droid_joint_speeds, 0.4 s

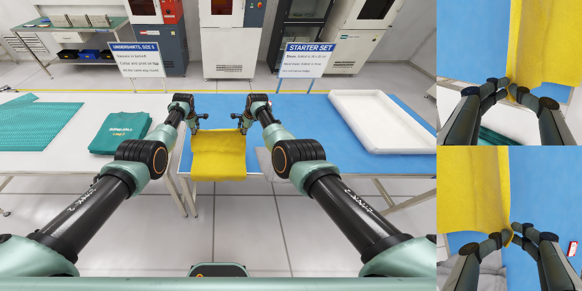R joints 62 -8 24 1 -66 5, 752 -123 171, 32 12 -94, 95 0 32, 1, tips 0 -7 143, 12 11 146, -12 9 146. L joints 61 -9 24 -3 -66 8, 751 120 172, 32 -7 -94, -95 -1 -32, 0, tips 0 8 143, 12 -7 145, -12 -10 146. Torso joints 824. Base. Head 0 50. Camera 134 0 781, 64 0 -77, 0 -100 0

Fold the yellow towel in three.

[-0.29, -0.05, 0.47, -0.19, 0.12, 0.02, 1.00, 0.000, 0.000, 0.000, 0.000, 0.000, 0.000, 0.000, 0.000, 0.000, -0.28, -0.03, 0.44, -0.13, 0.14, 0.00, 1.00, 0.000, 0.000, 0.000, 0.000, 0.000, 0.000, 0.000, 0.000, 0.000, 0.001, 0.000, 0.000, 0.000, 0.00, 0.00]
